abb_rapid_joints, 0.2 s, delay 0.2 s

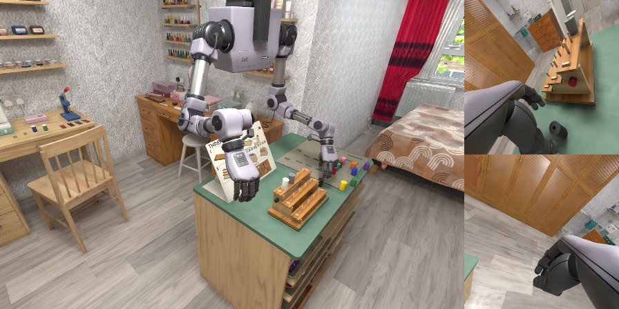R joints 11 25 104 18 -78 14, 529 -410 1057, 0 0 -100, 99 -14 0, 3, tips 15 37 125, 21 56 125, 5 55 125, -12 57 122, -30 57 109. L joints -7 2 94 27 -57 -45, 411 217 832, 2 0 -100, -80 60 -2, 66, tips 15 -8 125, 24 -87 126, 5 -90 125, -11 -40 66, -27 -37 60. Torso joints 783. Base. Camera 945 -786 1510, -69 53 -49, 60 80 2
T_ROB_R: MoveAbsJ [10.7,25.0,104.3,18.2,-77.8,13.6], vmax, fine, tool0;
T_ROB_R: g_MoveTo 3.5;
T_ROB_R: Set_thumb [14.9,37.4,124.9];
T_ROB_R: Set_index [21.2,56.2,125.4];
T_ROB_R: Set_middle [5.0,55.4,124.7];
T_ROB_R: Set_ring [-11.6,56.6,121.7];
T_ROB_R: Set_little [-30.2,57.3,109.3];
T_ROB_L: MoveAbsJ [-7.1,1.9,93.7,27.3,-56.8,-45.1], vmax, fine, tool0;
T_ROB_L: g_MoveTo 66.0;
T_ROB_L: Set_thumb [15.2,-7.6,124.7];
T_ROB_L: Set_index [24.1,-86.8,125.6];
T_ROB_L: Set_middle [5.0,-90.4,125.3];
T_ROB_L: Set_ring [-11.3,-40.2,66.1];
T_ROB_L: Set_little [-27.0,-37.5,60.1];
Set_torso [783.4];
Set_base [0.0,0.0,0.0];

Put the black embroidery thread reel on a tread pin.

T_ROB_R: MoveAbsJ [10.7,25.0,104.3,18.3,-77.8,13.6], vmax, fine, tool0;
T_ROB_R: g_MoveTo 4.0;
T_ROB_R: Set_thumb [14.3,38.0,124.1];
T_ROB_R: Set_index [21.1,56.2,125.4];
T_ROB_R: Set_middle [5.0,56.0,125.3];
T_ROB_R: Set_ring [-11.8,56.5,121.8];
T_ROB_R: Set_little [-30.4,57.2,109.3];
T_ROB_L: MoveAbsJ [-5.4,1.1,87.3,26.3,-52.8,-44.9], vmax, fine, tool0;
T_ROB_L: g_MoveTo 44.2;
T_ROB_L: Set_thumb [15.2,-16.3,124.7];
T_ROB_L: Set_index [23.5,-75.0,125.6];
T_ROB_L: Set_middle [5.0,-78.2,125.3];
T_ROB_L: Set_ring [-11.3,-40.5,66.2];
T_ROB_L: Set_little [-27.1,-37.7,60.4];
